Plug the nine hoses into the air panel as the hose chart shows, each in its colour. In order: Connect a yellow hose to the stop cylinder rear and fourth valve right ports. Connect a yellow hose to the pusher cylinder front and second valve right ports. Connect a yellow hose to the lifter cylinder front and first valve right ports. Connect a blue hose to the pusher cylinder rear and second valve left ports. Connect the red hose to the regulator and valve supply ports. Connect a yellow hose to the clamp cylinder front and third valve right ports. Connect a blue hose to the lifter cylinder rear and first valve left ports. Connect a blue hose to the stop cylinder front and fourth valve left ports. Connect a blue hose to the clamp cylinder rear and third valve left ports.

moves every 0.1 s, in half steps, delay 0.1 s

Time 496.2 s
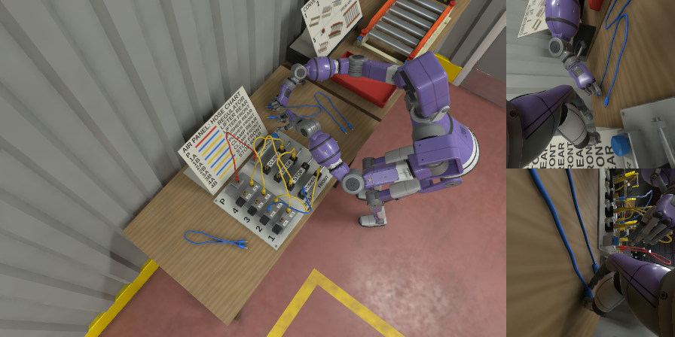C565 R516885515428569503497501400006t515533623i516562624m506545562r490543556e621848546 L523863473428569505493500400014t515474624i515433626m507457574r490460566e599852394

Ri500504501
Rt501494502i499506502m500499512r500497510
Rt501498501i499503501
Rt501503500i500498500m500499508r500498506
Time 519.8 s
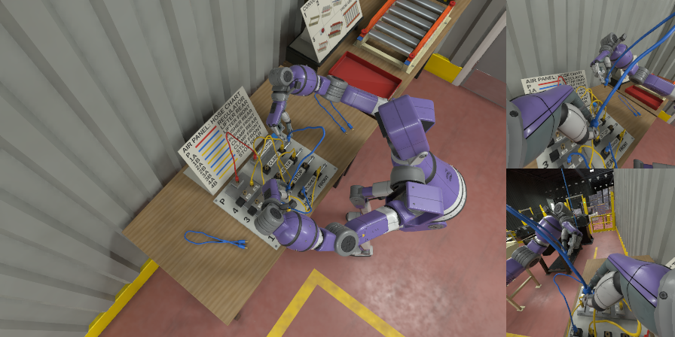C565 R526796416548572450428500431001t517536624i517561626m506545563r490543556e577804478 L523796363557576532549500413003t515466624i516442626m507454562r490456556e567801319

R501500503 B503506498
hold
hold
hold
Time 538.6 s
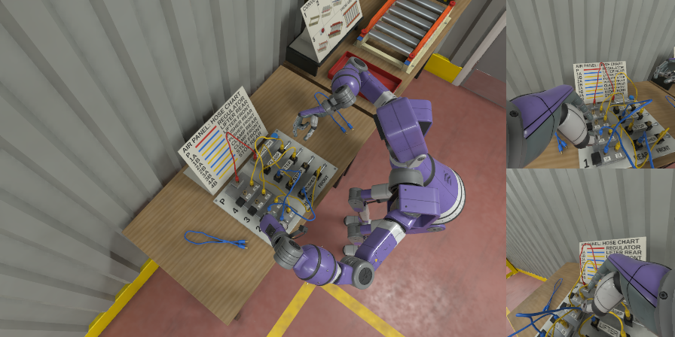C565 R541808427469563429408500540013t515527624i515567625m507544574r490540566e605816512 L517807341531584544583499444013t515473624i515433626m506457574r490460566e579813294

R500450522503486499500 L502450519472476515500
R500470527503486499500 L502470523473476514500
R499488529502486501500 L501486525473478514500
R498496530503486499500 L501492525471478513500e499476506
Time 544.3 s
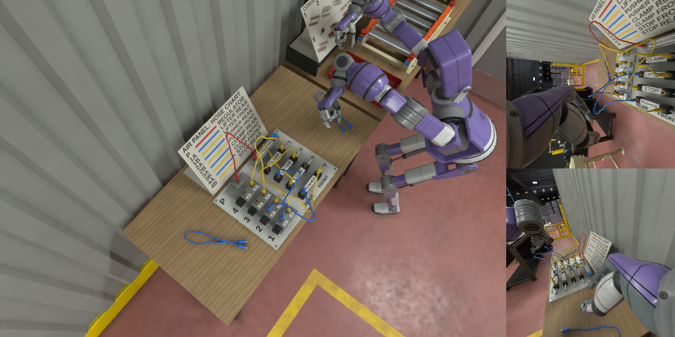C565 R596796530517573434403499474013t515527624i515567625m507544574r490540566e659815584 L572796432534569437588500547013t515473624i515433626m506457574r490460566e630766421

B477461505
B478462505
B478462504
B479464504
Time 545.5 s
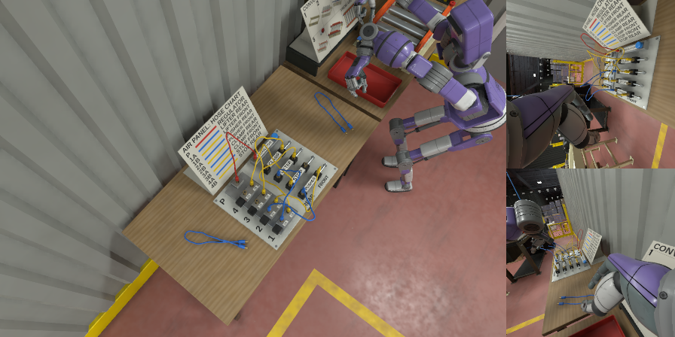C565 R622796566520573434404499471013t515527624i515567625m507544574r490540566e684815623 L602796468536569438586500550013t515473624i515433626m506457574r490460566e661766459

B489481502
B490484502
B492487502
B494489501
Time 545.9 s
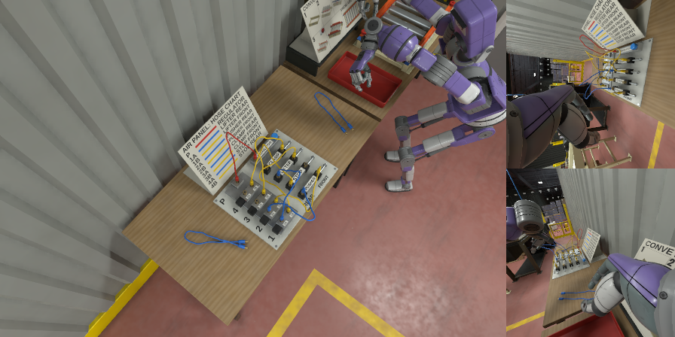C565 R627796573520573434405499470013t515527624i515567625m507544574r490540566e689815631 L607796474537569438586500551013t515473624i515433626m506457574r490460566e666766467

B495492500
B497495500
B498497501
hold
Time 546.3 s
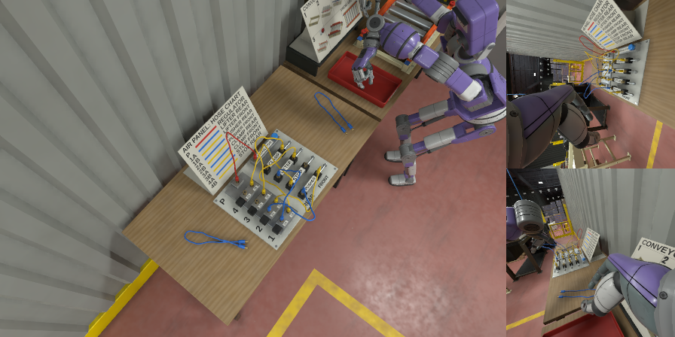C565 R628796576520573435405499470013t515527624i515567625m507544574r490540566e691815634 L609796477537569438586500551013t515473624i515433626m506457574r490460566e669766470

hold
L500502500
L498514499
L497528501
L496552503
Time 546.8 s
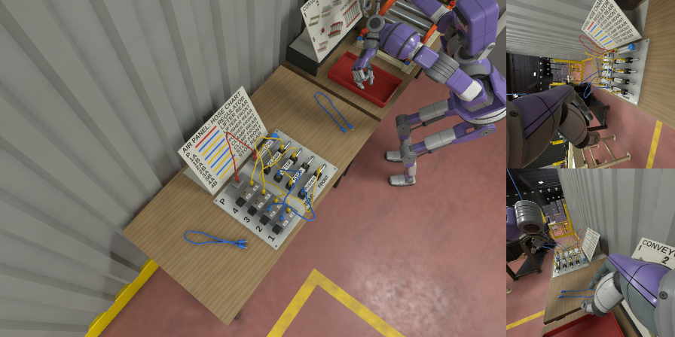C565 R628796575520573435405499470013t515527624i515567625m507544574r490540566e691815634 L609797477537569438586500551013t515473624i515433626m506457574r490460566e669766470

R500500500501500498500 L494572504
R503500499 L491592505e478532491
L489600504e478534496
R503498499 L491604505
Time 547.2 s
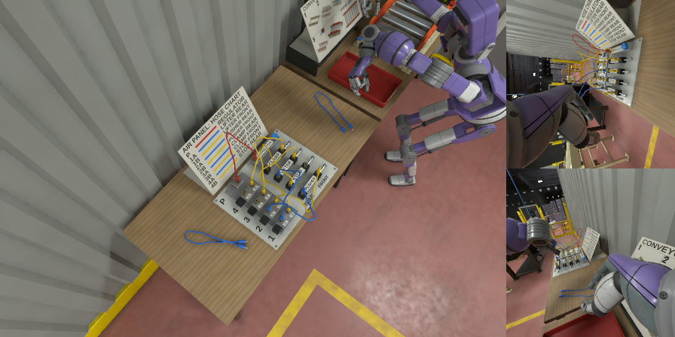C565 R629796575521573435405500470013t515527624i515567625m507544574r490540566e690814634 L608811478537569438586500551013t515473624i515433626m506457574r490460566e665771468

L491604505
L491604505
R502500501 L489602504e478546505
L491602505e479546510
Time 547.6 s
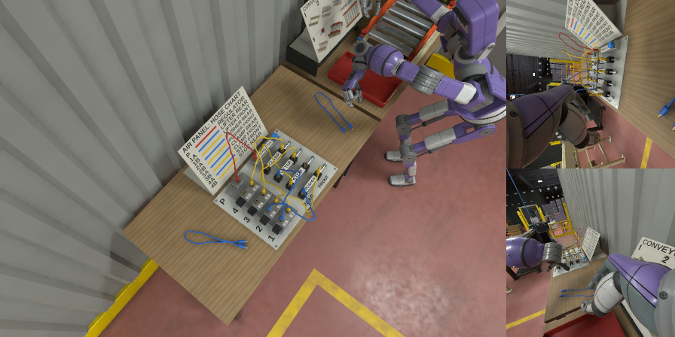C565 R629796575521573435405500470013t515527624i515567625m507544574r490540566e691814634 L606833478537569438586500551013t515473624i515433626m506457574r490460566e659781468

R502498501 L493600505
L494604504
R501500498 L495600502
L497594501
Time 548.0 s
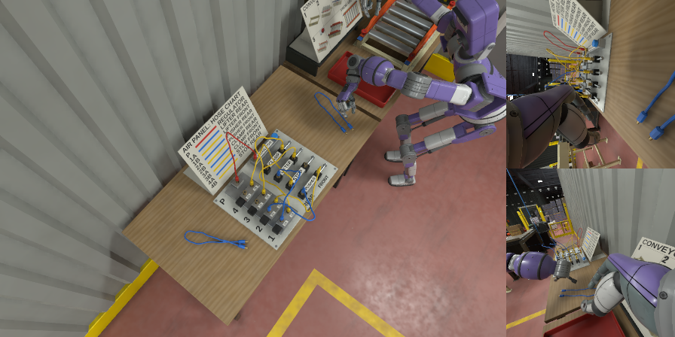C565 R629796575521573435405500470013t515527624i515567625m507544574r490540566e691814634 L604854479537569438586500551013t515473624i515433626m506457574r490460566e655792470

L500584500
L500562500e491544500
L500540500e496534496
L500520500e499514497
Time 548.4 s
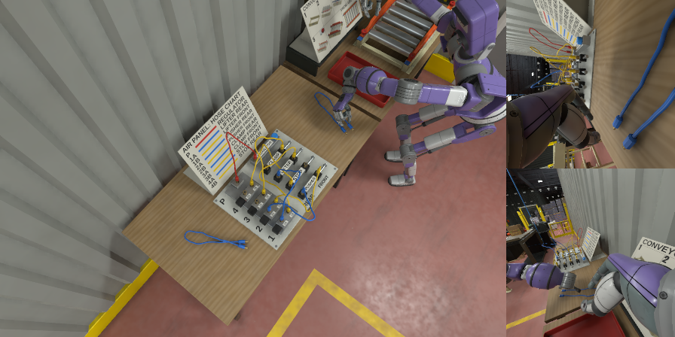C565 R629796575521573435405500470013t515527624i515567625m507544574r490540566e691815635 L604872479537569438586500551013t515473624i515433626m506457574r490460566e652803471

R500498500 Le501502498
L500500500
hold
hold
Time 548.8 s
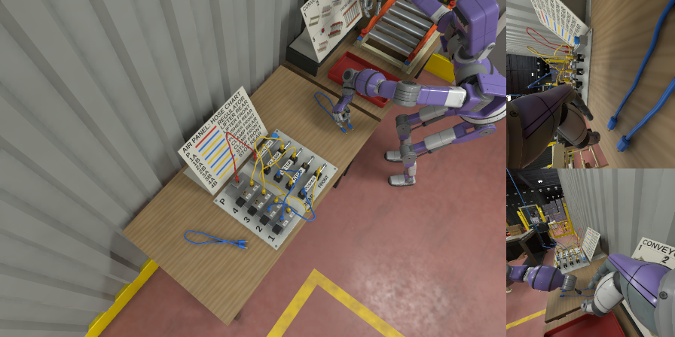C565 R629795575521573435405500470013t515527624i515567625m507544574r490540566e691814634 L604874479537569438586500551013t515473624i515433626m506457574r490460566e652806471

hold
hold
L499508502500502500500
L499516502
L500528500501504498500
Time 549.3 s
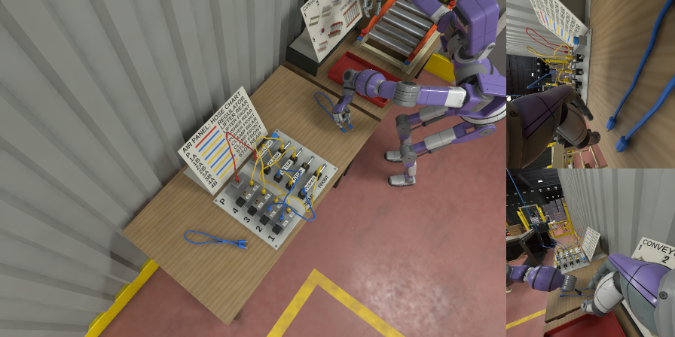C565 R629796575521573435405500470013t515527624i515567625m507544574r490540566e691814635 L604875479537569438586500550013t515473624i515433626m506457574r490460566e652806471

L500534500
L500534500e500526496
L502528501502502501500e497530492
L500524500
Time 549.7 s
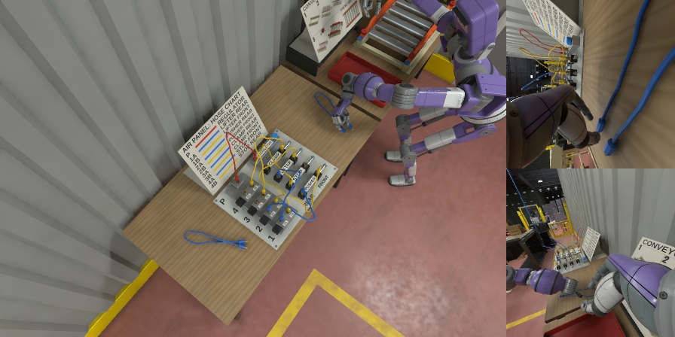C565 R629796575521573435405500470013t515527624i515567625m507544574r490540566e691814634 L604882480536569438587499549013t515473624i515433626m506457574r490460566e651810471

L500520500
L500516500
L500510500
hold
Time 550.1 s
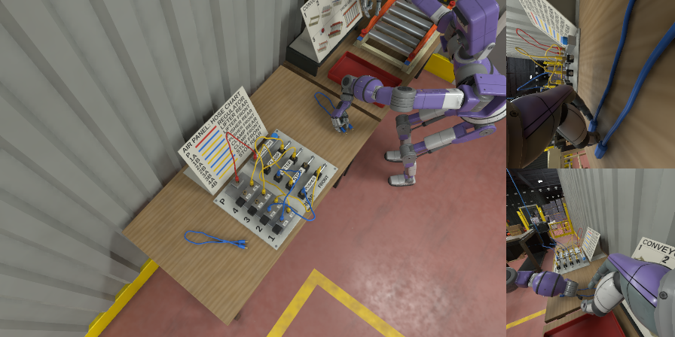C565 R629796575521573435405500470013t515527624i515567625m507544574r490540566e691814634 L604886480535570438587499548013t515473624i515433625m506457574r490460566e651814471

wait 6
L500502500t500496500i501505500
L500500500
Lt500496500i501506500
Lt500496500i501507499
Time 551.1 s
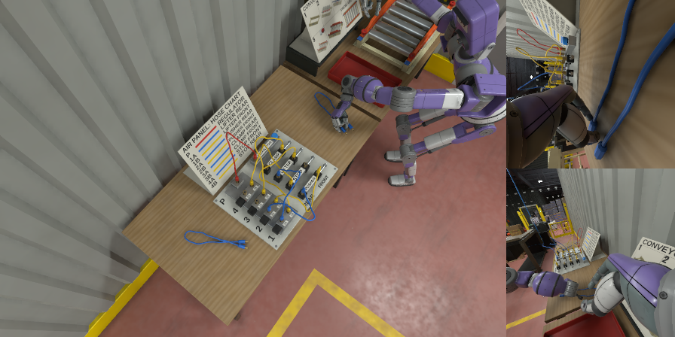C565 R629796575521573435405500470013t515527624i515567625m507544574r490540566e691814634 L604885480535570438587499548010t515471624i515435626m506457574r490460566e651814471

Li501507499
Lt500497500i501506500
Lt501500500i500502500
Lt501487496i502513495m500500499r500500498
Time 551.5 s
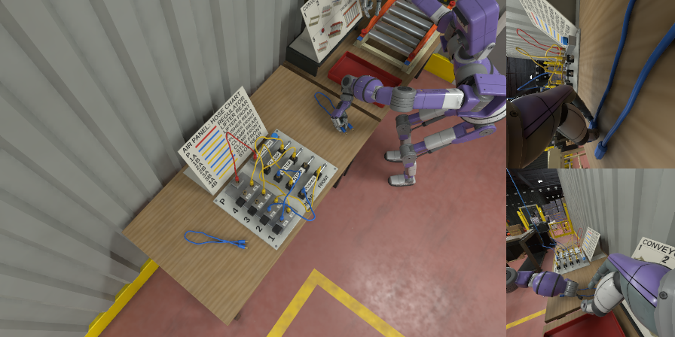C565 R629796575521573435405500470013t515527624i515567625m507544574r490540566e691814634 L604885480535570438587499548005t515468624i515439626m506457574r490460566e651814471

Lt503475490i505525488m500500497r500500497
L500502500t504466484i507532482
Lt503470486i505527486m500500497r500500497
Lt503469485i506529485m500500497r500500497
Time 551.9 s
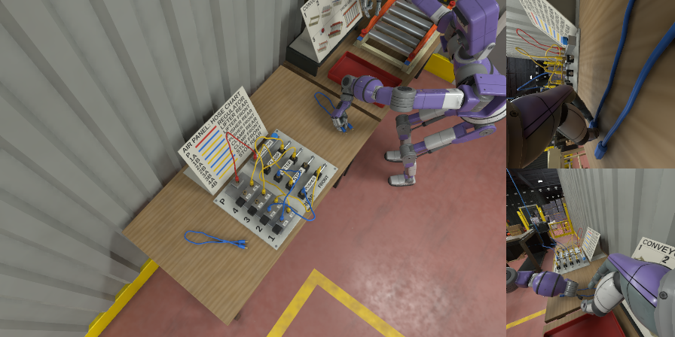C565 R629796575521573435405500470013t515527624i515567625m507544574r490540566e691814634 L604886480535570438587499548002t515466624i516442625m507457572r490460564e651814471

Lt503468485i506530484m500500497
L499496502m500500497r500500497
L500488500m500500497
L500474500497502501500t503471487i505527486m500500497r500499497
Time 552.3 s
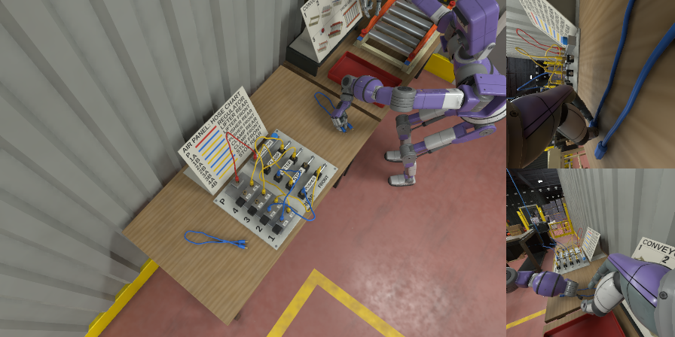C565 R629796575521573435405500470013t515527624i515567625m507544574r490540566e691814634 L604885480535570438587499548001t515466624i516442625m507456568r490460561e651814471

L500466500497504501500t502478492i503520492m500500497r500499497
L497458501496508500500t501486495i502513495m500500497
L495454502494512499500m500500497r500499498
L494454504490520497500m500499498e504460502
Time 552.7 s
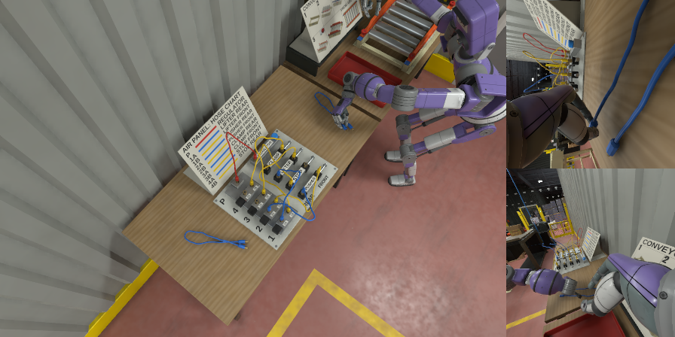C565 R629796575521573435405500470013t515527624i515567625m507544574r490540566e691814634 L603879480533569435589500546002t515466624i516442625m507456565r490459557e651810469

L491458505488526496500r500498499e504460500
L490460506485530495500
L491466505483532494500
L491464505482536496500e505478485
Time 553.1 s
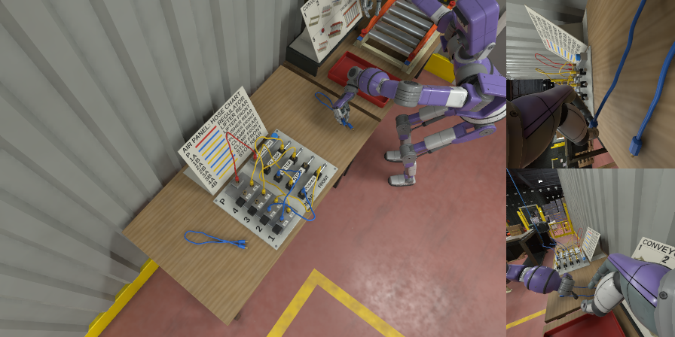C565 R629796575521573435405500470013t515527624i515567625m507544574r490540566e691814635 L601869480522562425596501529003t515466624i516442625m507455563r490457556e652803469

L489466504483536498500e503486479
L489466504483534498500e505486476
L489464504482536500500e505488471
L492466503482536500500
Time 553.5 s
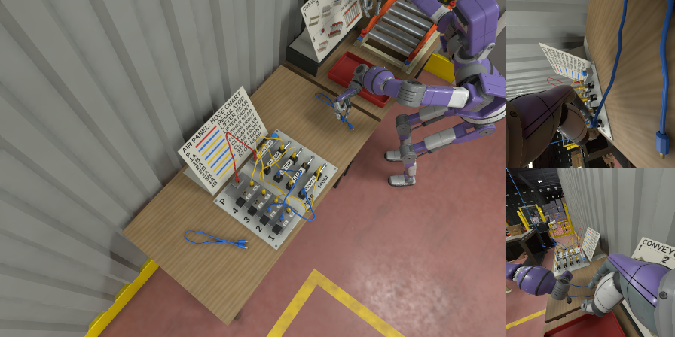C565 R629795575521573435405500470013t515527624i515567625m507544574r490540566e691814634 L598861481503551414600501504003t515466624i516441625m507455563r490457556e653798466

L490464502483534503500
R501502498 L490466502483534503500
R499502497 L492466503482534505500
R495504491500504500500 L490462502479532505500e511480472
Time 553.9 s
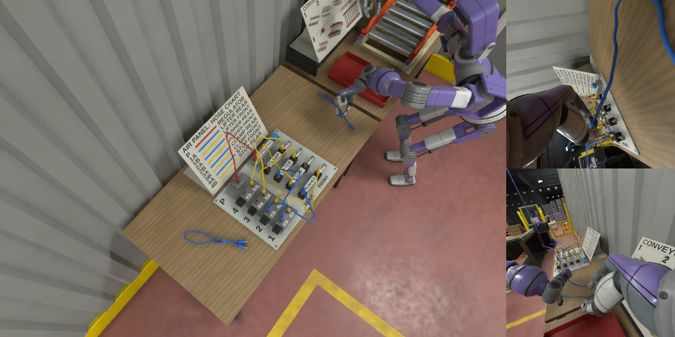C565 R629796575521573435405500470013t515527624i515567625m507544574r490540566e691814635 L595854481479540411597501478003t515466624i516441625m507455563r490457556e655794460

R494508486500506500500 L490458502479532507500e511486468
R491512478500508500500 L488454501478530509500e511496461
R488514474500510500500 L488450501477530511500e511504456
R485518468500512500500 L487450500478528514500t501484495i502516494e511508454
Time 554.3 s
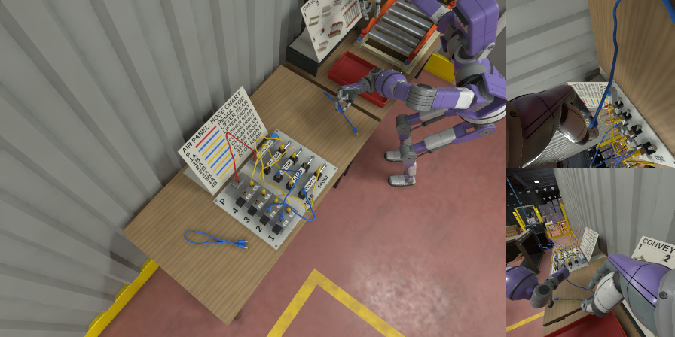C565 R628797572518573434404500473013t515527624i515567625m507544574r490540566e691815634 L592844482457525413590501456003t515466624i516441625m507455563r490457556e657790454

R484518465500512500500 L487448500476526517500t501480493i503519492e511512454
R483518463500514500500 L487446500475526519500t502477491i504522490e513512455
R485518463500514500500 L487448500476526517500t503474489i505525488e517514448
R484520461500514500500 L485444499477528520500t503471487i505528486e519514447
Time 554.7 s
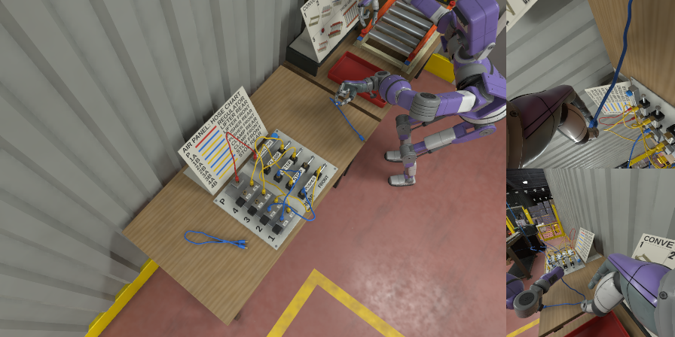C565 R624801565512573433402500482013t515527624i515567625m507544574r490540566e689816633 L589832483439504421579501439002t515466624i516442625m507455563r490457556e660792444

R483518463500514500500 L485444499479528521500t503474489i503525488e522508451
R483522463500514500500 L485446499480526522500t503471487i504528486e523508453
R485526463500514500500 L485444499482526522500t504468485i506531484e524512456
R484532461499514502500 L486440497483524521500e526510457
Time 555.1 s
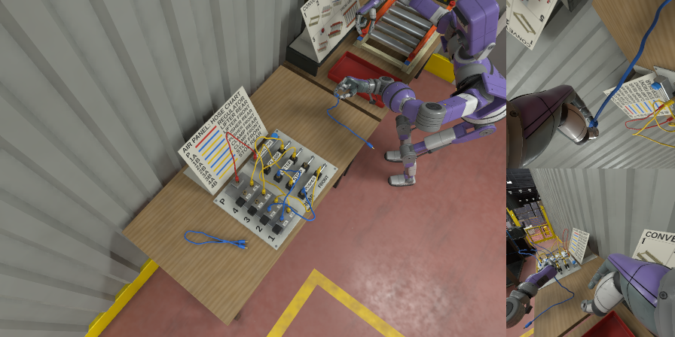C565 R621805557506573432400501492013t515527624i515567625m507544574r490540566e687817632 L585820483425483436565501424002t515466624i516442625m507455563r490457556e664795434

R483542458500514500500 L486436497484522519500
R481550457500514500500 L485432499489518517500t504471487i506528486
R481562457500514500500 L485430499490516515500t503479491i504520491m500499499
R480572454500514500500 L485426499491514513500t501486495i502513495r499499499e520492477
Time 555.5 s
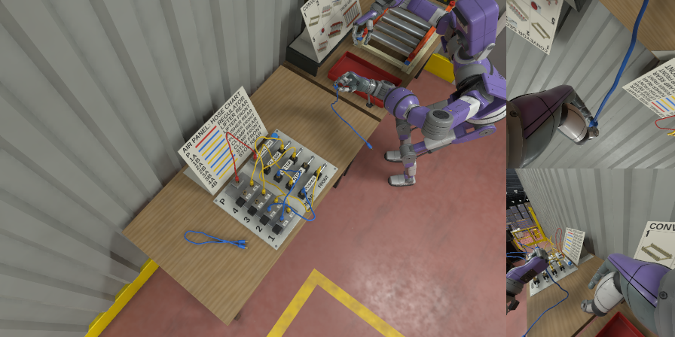C565 R617814548499573432400500502013t515527624i515567625m507544574r490540566e683820629 L582806484420466450553500415002t515466624i516442625m507455563r490457556e669795427

R481576453500514500500 L487424500494514513500t502484494i502515494e516496481
R480580450500514500500 L485422499494512513500i499516494
R480580450499514502500 L484420501494512513500t502486495i501514495r500501501
R481576453499514502500 L486422502494512513500
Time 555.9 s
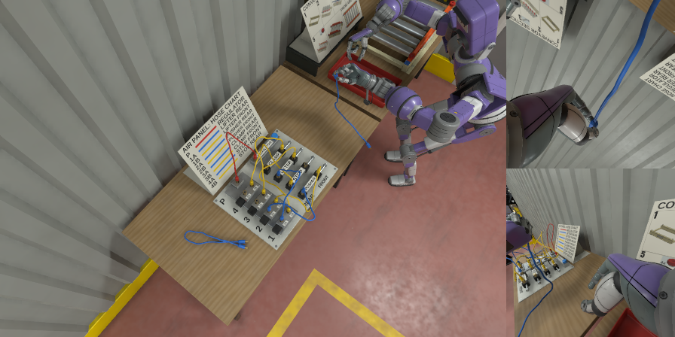C565 R612829538492573432401501513013t515527624i515567625m507544574r490540566e680826625 L579789484420456460544500410003t515466624i516442625m507454562r489456555e673793423

R482578451500514500500 L487420500494512513500m500500501e510482498
R481576453500514500500 L487424500494512513500t502484495i503516494e508480502
R480572454502514501500 L487426500496512512500t501486496i502514495
R483562463502512501500e484532465 L488438501497510510500
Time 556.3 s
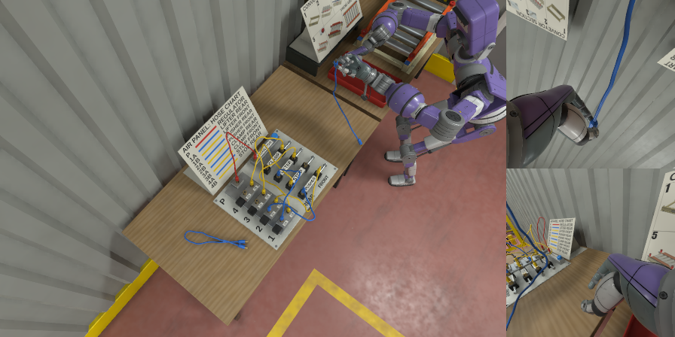C565 R608846528485573433403500522013t515527624i515567625m507544574r490540566e675835617 L576773485421447469537500407003t516466624i516441625m507454562r489457556e675790423

R486552469500510500500e488524470 L489450499498508508500
R493534479 L493464501497506505500
R495522487500504500500 L497478501498504504500
R496512494 L499490502498502504500
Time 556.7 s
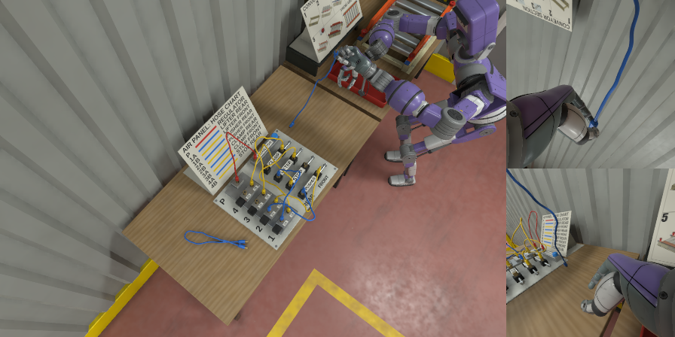C565 R604856522481573435404500529013t515527624i515567625m507544574r490540566e672841611 L574761485422442475531500405003t516466624i516441625m507454563r489457556e675788424

R499504497
hold
hold
hold
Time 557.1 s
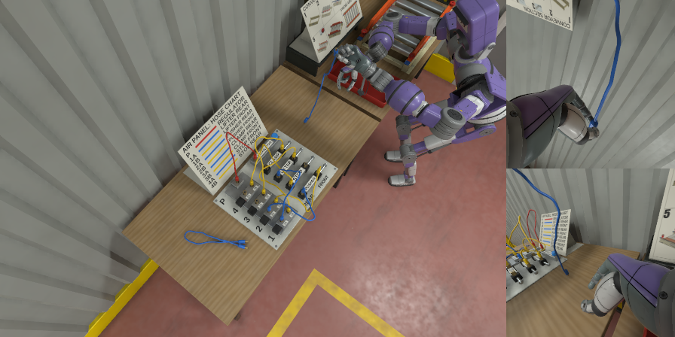C565 R604858521480573435405500530013t515527624i515567625m507544574r490540566e672842610 L574760485423441476530500405003t516466624i516441625m507454563r489457556e674788424

hold
hold
hold
hold
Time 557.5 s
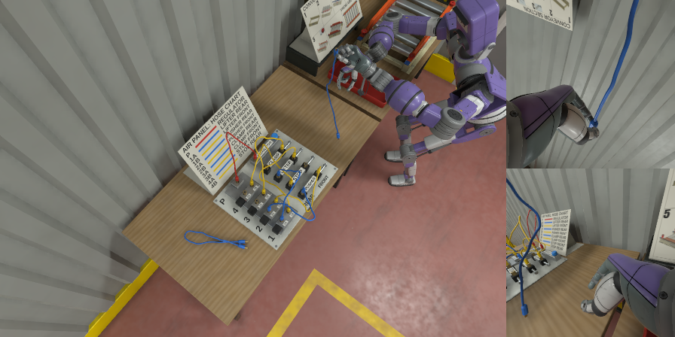C565 R604858521480573435405500530013t515527624i515567625m507544574r490540566e672842610 L574760485423441476530500405003t516466624i516441625m507454563r489457556e674788424

hold
hold
hold
hold
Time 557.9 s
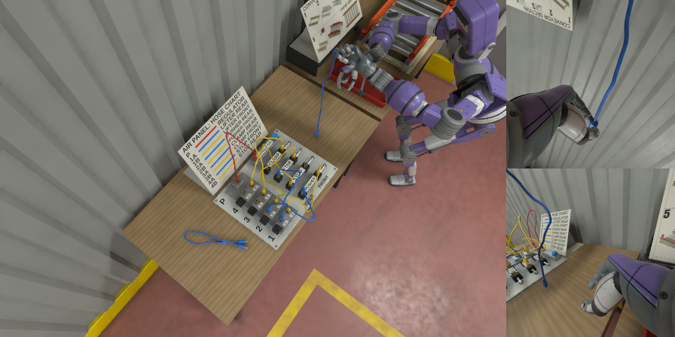C565 R604858521480573435405500530013t515527624i515567625m507544574r490540566e672842610 L574760485423441476530500405003t516466624i516441625m507454563r489457556e674788424

hold
hold
hold
hold
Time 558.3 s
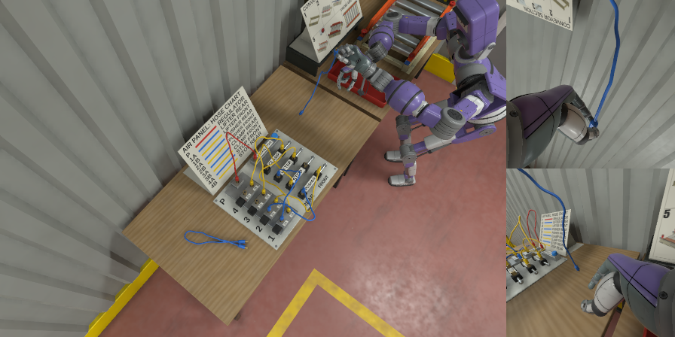C565 R604858521480573435405500530013t515527624i515567625m507544574r490540566e672842610 L574760485423441476530500405003t516466624i516441625m507454563r489457556e674788424

hold
hold
hold
hold
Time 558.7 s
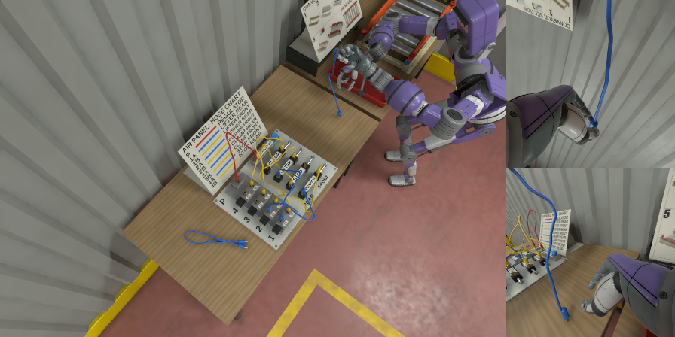C565 R604858521480573435405500530013t515527624i515567625m507544574r490540566e672842610 L574760485423441476530500405003t516466624i516441625m507454563r489457556e674788424

hold
hold
hold
hold
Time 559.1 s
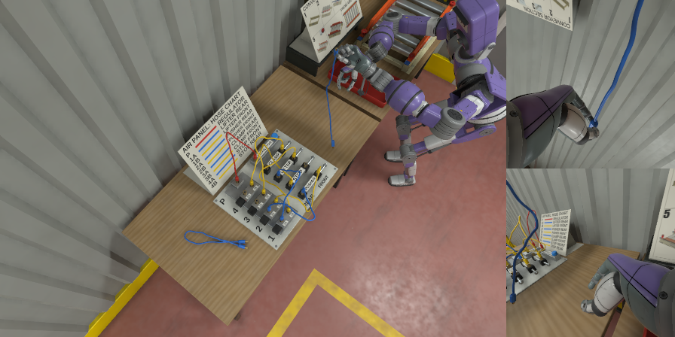C565 R604858521480573435405500530013t515527624i515567625m507544574r490540566e672842610 L574760485423441476530500405003t516466624i516441625m507454563r489457556e674788424

Lt500485495
hold
hold
hold
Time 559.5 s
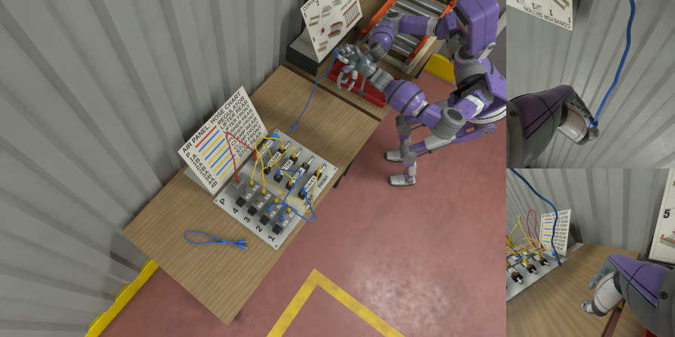C565 R604858521480573435405500530013t515527624i515567625m507544574r490540566e672842610 L574760485423441476530500405003t515466624i516441625m507454563r489457556e674788424

hold
hold
hold
hold
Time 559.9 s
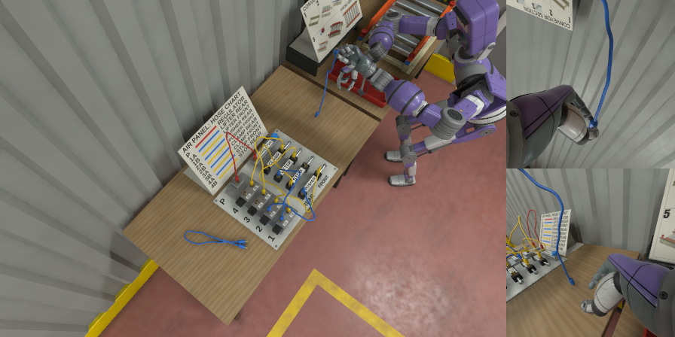C565 R604858521480573435405500530013t515527624i515567625m507544574r490540566e672842610 L574760485423441476530500405003t515466624i516441625m507454563r489457556e674788424

hold
hold
hold
hold
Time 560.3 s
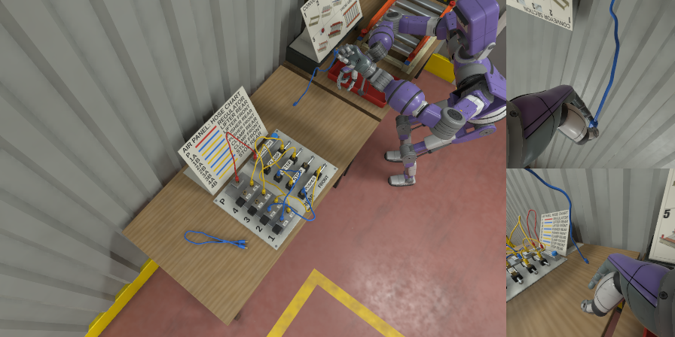C565 R604858521480573435405500530013t515527624i515567625m507544574r490540566e672842610 L574760485423441476530500405003t515466624i516441625m507454563r489457556e674788424

hold
hold
hold
hold
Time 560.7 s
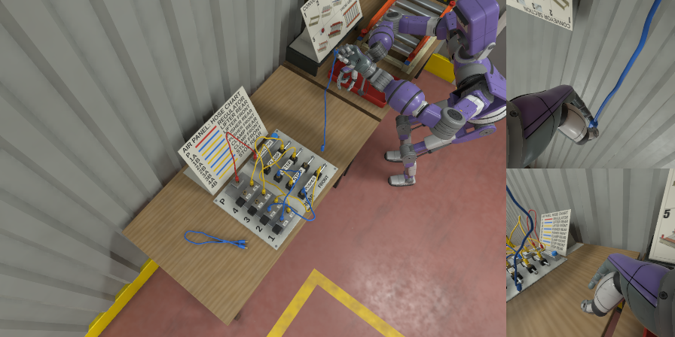C565 R604858521480573435405500530013t515527624i515567625m507544574r490540566e672842610 L574760485423441476530500405003t515466624i516441625m507454563r489457556e674788424

hold
hold
hold
hold
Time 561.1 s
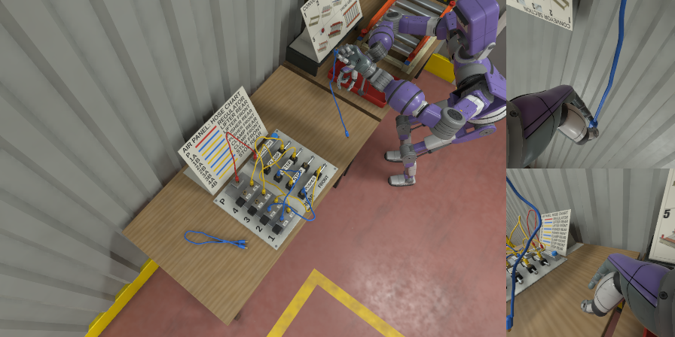C565 R604858521480573435405500530013t515527624i515567625m507544574r490540566e672842610 L574760485423441476530500405003t515466624i516441625m507454563r489457556e674788424

hold
hold
hold
hold
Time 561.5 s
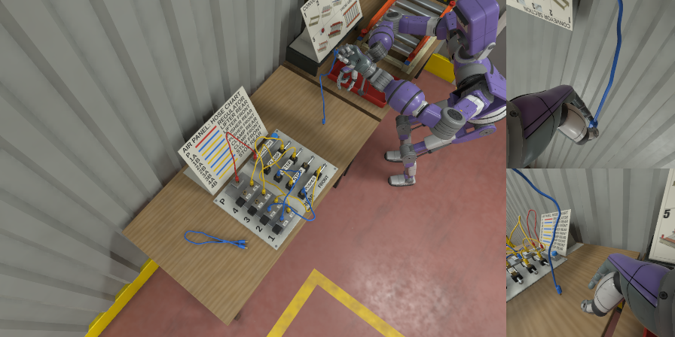C565 R604858521480573435405500530013t515527624i515567625m507544574r490540566e672842610 L574760485423441476530500405003t515466624i516441625m507454563r489457556e674788424

hold
hold
hold
hold
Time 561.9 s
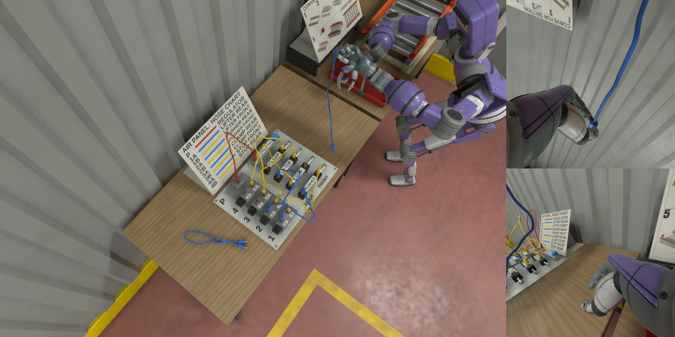C565 R604858521480573435405500530013t515527624i515567625m507544574r490540566e672842610 L574760485423441476530500405003t515466624i516441625m507454563r489457556e674788424

hold
hold
hold
hold
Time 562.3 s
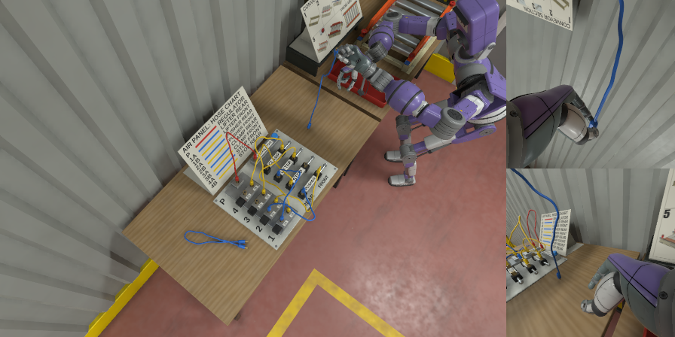C565 R604858521480573435405500530013t515527624i515567625m507544574r490540566e672842610 L574760485423441476530500405003t515466624i516441625m507454563r489457556e674788424

hold
hold
hold
hold
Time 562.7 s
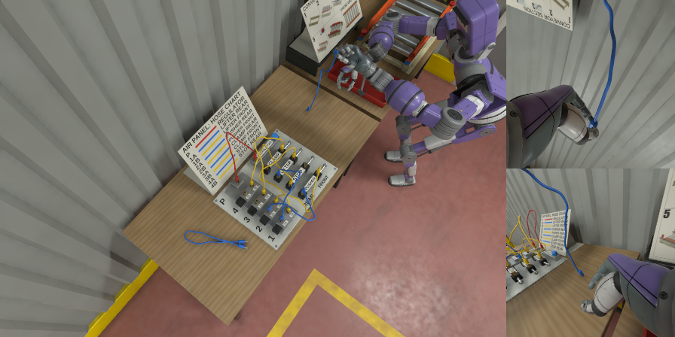C565 R604858521480573435405500530013t515527624i515567625m507544574r490540566e672842610 L574760485423441476530500405003t515466624i516441625m507454563r489457556e674788424

hold
hold
hold
hold
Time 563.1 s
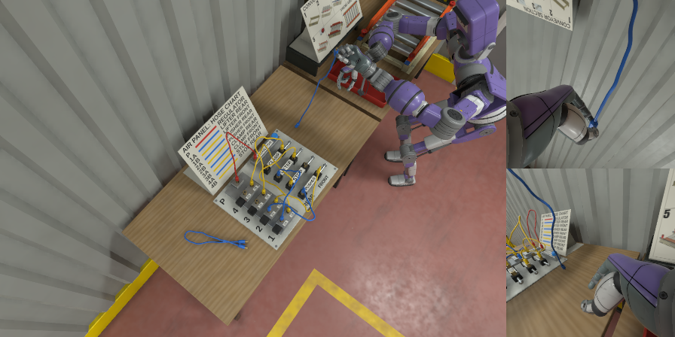C565 R604858521480573435405500530013t515527624i515567625m507544574r490540566e672842610 L574760485423441476530500405003t515466624i516441625m507454563r489457556e674788424

hold
hold
hold
hold
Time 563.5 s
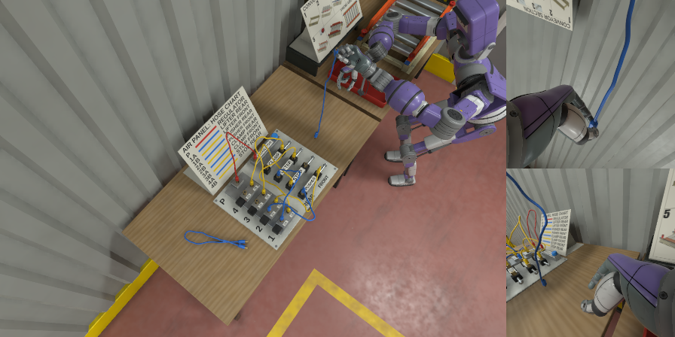C565 R604858521480573435405500530013t515527624i515567625m507544574r490540566e672842610 L574760485423441476530500405003t515466624i516441625m507454563r489457556e674788424

hold
hold
hold
hold
